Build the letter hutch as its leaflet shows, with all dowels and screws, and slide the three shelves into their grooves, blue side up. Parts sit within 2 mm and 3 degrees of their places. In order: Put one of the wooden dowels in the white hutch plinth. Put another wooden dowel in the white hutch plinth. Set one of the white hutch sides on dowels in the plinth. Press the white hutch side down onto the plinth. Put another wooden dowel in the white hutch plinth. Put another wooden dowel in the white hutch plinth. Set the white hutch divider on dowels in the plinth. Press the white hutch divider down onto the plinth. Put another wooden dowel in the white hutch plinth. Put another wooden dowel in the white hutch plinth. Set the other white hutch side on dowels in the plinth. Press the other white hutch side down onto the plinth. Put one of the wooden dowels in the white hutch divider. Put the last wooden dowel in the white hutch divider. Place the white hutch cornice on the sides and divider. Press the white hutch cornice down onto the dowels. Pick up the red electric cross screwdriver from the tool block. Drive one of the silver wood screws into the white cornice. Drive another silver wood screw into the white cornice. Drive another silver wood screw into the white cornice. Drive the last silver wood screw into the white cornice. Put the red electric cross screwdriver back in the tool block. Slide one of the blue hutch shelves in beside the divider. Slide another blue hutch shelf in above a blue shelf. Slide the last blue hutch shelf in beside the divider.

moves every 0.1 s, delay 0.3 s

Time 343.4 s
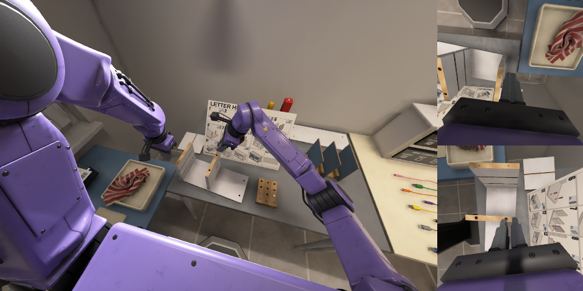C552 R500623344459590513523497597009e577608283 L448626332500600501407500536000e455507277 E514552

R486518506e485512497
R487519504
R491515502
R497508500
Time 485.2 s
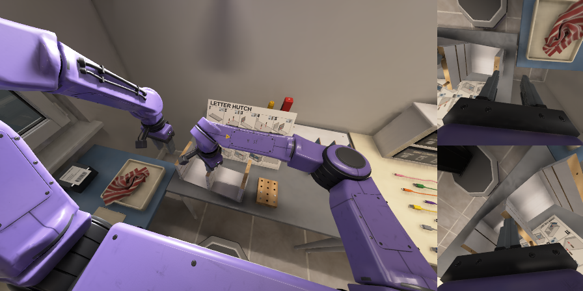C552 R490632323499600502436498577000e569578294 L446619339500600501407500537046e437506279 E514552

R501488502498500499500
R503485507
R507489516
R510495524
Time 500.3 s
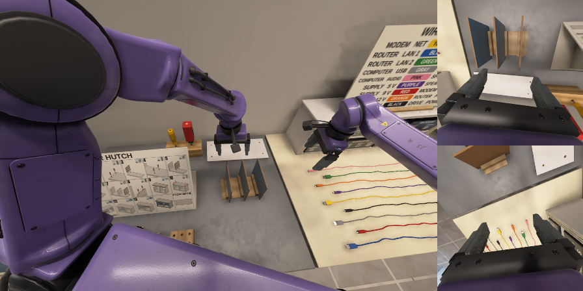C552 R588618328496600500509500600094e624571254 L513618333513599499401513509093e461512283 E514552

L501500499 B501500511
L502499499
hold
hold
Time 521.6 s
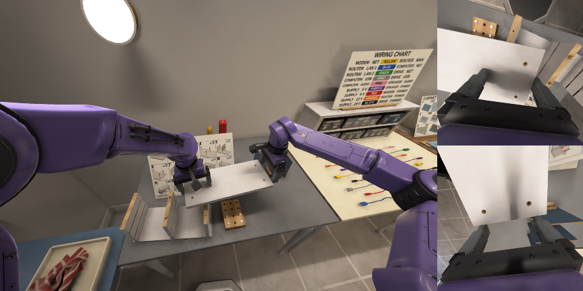C542 R552627349499600500475500597094e611572291 L478625329510599502404511475094e449516267 E495542

hold
hold
hold
hold
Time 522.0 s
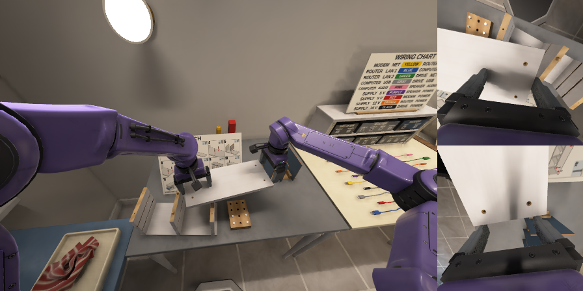C542 R552627348499600500475500597094e612572289 L478625329510599502404511475094e449516268 E495542

hold
hold
hold
E513506
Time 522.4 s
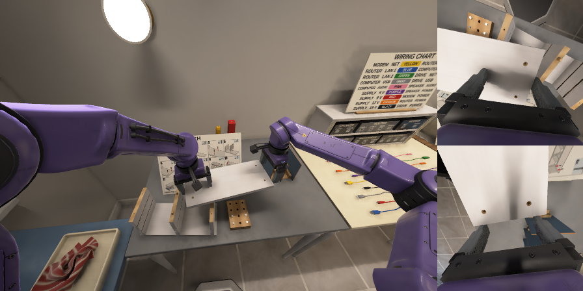C542 R552627348499600500475500597094e612572289 L478625329510599502404511475094e449516268 E495542

E537517
R493498498 E560528
E567532
E552525
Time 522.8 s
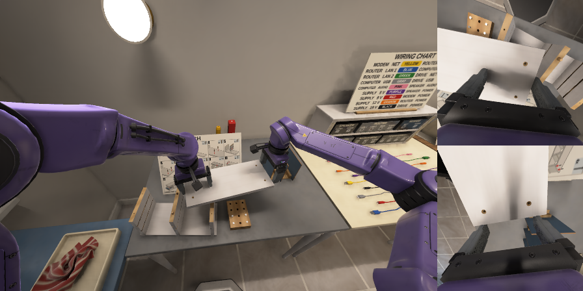C543 R555627347499600500477500597094e613572287 L480625329510599502403511478094e450516269 E496543

hold
hold
hold
hold
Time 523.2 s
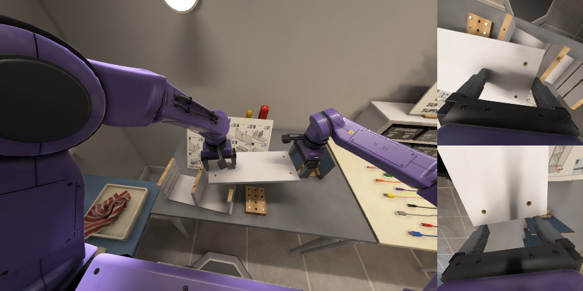C549 R582625331499600500502500600094e624570258 L505623332511599499401511502094e461514281 E511549

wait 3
R490498499 L504498499
R486499497500501503500 L500498500500501497500
R478499496500502503500 L491498501500502497500
R471498494500503502500 L483499502500503497500
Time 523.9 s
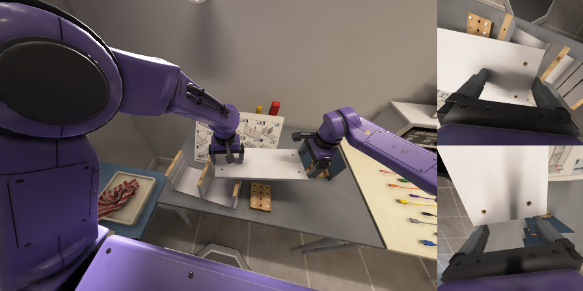C550 R584624329499600500504500600094e624570255 L508623332511599499401511505094e462513282 E512550

R465498492500504502500 L476499502500504497500
R463498490500505502500 L472498503500505498500
R464500490501505503500 L471498503500505498500
R465499490501505502500 L470499502500504498500
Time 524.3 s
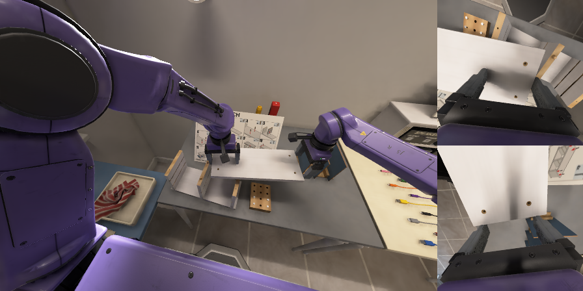C550 R579625328499600500507500600094e623570256 L503623332511599499401511507094e459513283 E512550

R466500491500504502500 L470500502500504498500
R466500492500504502500 L468500503500505499500
R467500492500504502500 L467500504500505499500
R468499490500505501500 L466500504500505499500
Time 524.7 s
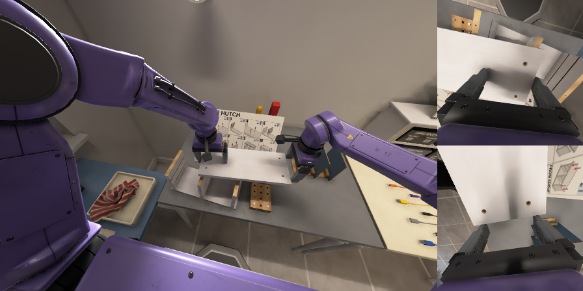C550 R566625324499600501514500599094e621570261 L490623334512599498402512513094e448511284 E512550

R468501490500505501500 L467500502500504500500
R465502491500505501500 L469501502500504500500
R463500492500505500500 L472501502500504501500
R461500493500504500500 L474502502500505500500
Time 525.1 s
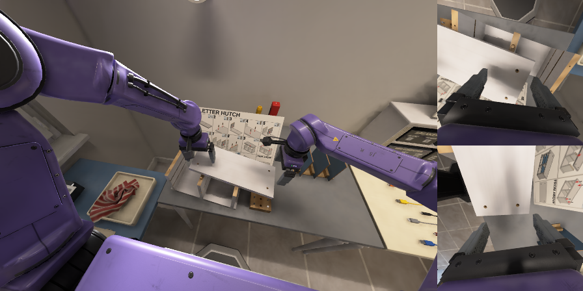C550 R554625321498600501519500598094e618571266 L478623335513599497403513519093e440510285 E512550

R461502494500504500500 L475503502500505500500
R462506494500504501500 L476505501500504500500
R465509495500504501500 L478508501500503501500
R468512498 L481511501500503501500
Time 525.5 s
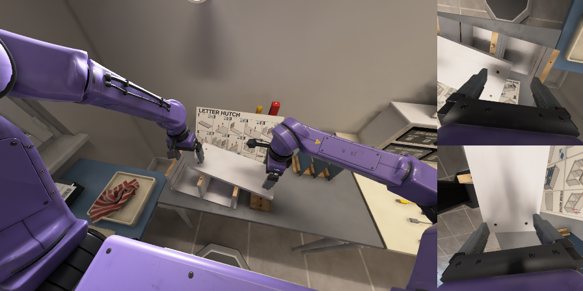C550 R540625318498600501525500597094e611571274 L468624336513599496404513525093e433511285 E512550

R474510499500502500500 L487511500
R480508500 L493509500
R487504501 L498505499
R492502501 L502502498
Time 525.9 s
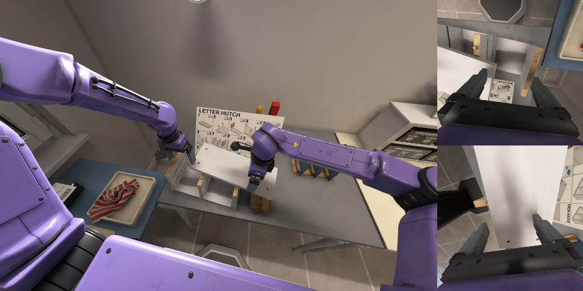C550 R529628317497600501529500596094e606573279 L460626337512599496405513529093e430512286 E512550

L504500498
L503500499
hold
R499500500
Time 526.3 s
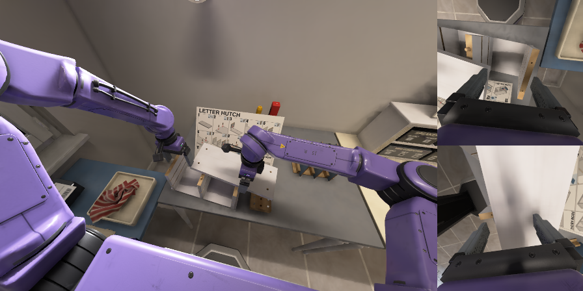C550 R523631317498600501530500595094e601574283 L459629336512599496405513530093e429512287 E512550

hold
hold
R501497500 L500498500
R502493500 L501496501
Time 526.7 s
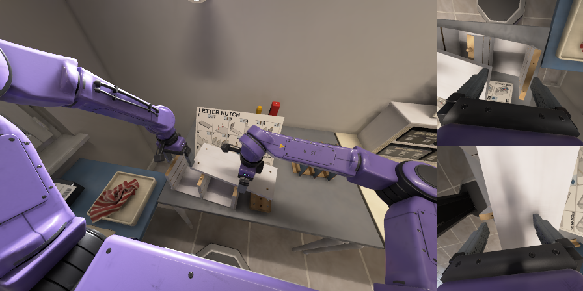C550 R523631317497600501530500595094e601574283 L459629336512599496405513530093e430512287 E512550

R506491499 L501491501
R511491498501501501500 L503487501
R519493497 L508487501500501500500
R525497497501502502500 L515492502501501501500
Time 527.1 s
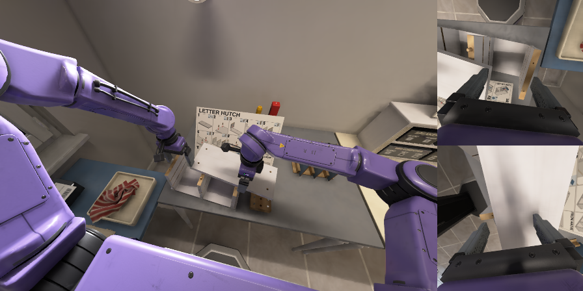C550 R523630317497600501530500595094e601574283 L459628336512599496405513530093e430512287 E512550

R529500497500502502500 L521496504501502502500
R531502498500502502500 L524498506501502502500
R531501498500502502500 L525499506500502501500
R530500498501502502500 L523499506500502501500
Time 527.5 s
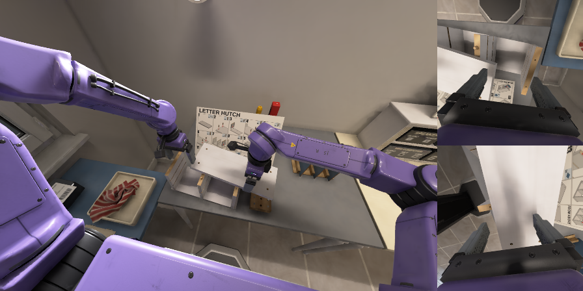C550 R530627316496600502532499595094e609573277 L463624337511599496406512531093e433511285 E512550

R530499497501502502500 L523499505501502502500
R530499496501502502500 L524499504501502502500
R531501497 L525499505501502502500
R530502497500502502500 L525499506501502501500
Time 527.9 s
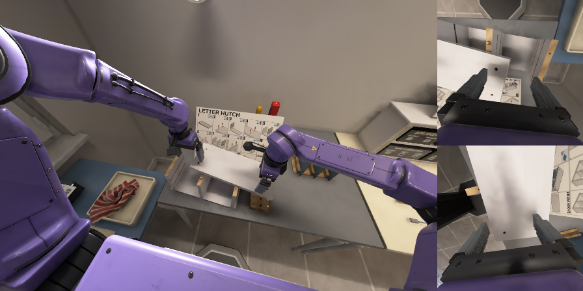C550 R540627315493600503534500594094e615573270 L471624339509599496406510533093e437512287 E512550

R527507498e514506477 L522500506501502501500
R523511497e510508480 L518501505
R516512497 L512502503500501501500
R511509498 L506503502
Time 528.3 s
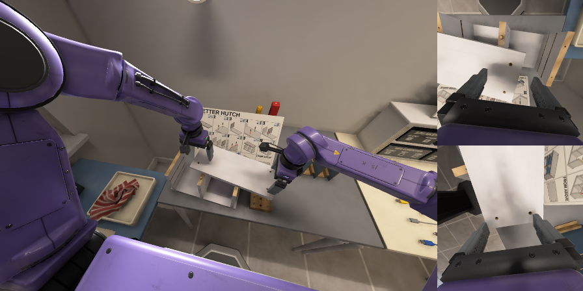C550 R552628314490599504536500593094e623574257 L481623341506600498407507536093e446513289 E512550

R505505499
L500502500
hold
hold
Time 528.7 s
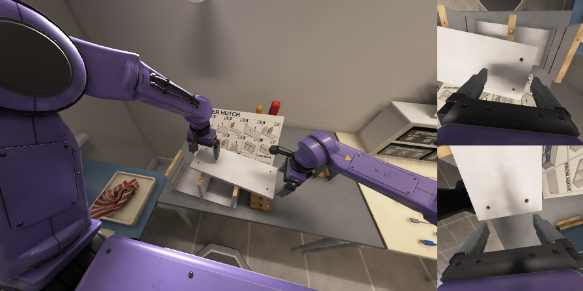C550 R558631313490599504536500593094e625575254 L485623342505600498407506537093e449514290 E512550

hold
hold
R500501500
R499501500501500500500 L500500499
R499503500501500501500 L501502499500500499500
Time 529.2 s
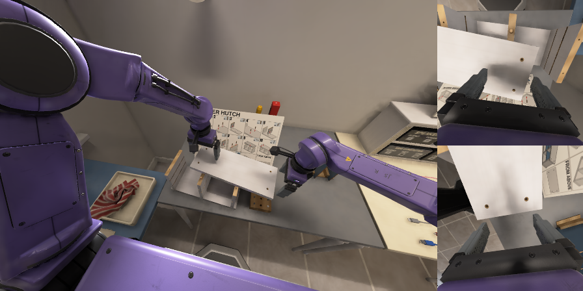C550 R559631313490599504537500593094e625575253 L485624342505600498407506537093e449514290 E512550

R498504501 L502504498
R498506501 L502505498
R498506501 L501506499
R499506501 L500506500
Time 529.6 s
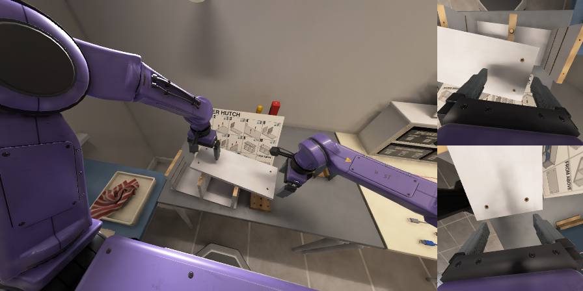C550 R558632313489599505537499593094e626576253 L486625342506600498407506537093e449514290 E512550

R500506500 L500506500
R500506500 L500506500
R500506500 L500506500
R500505500 L500505500
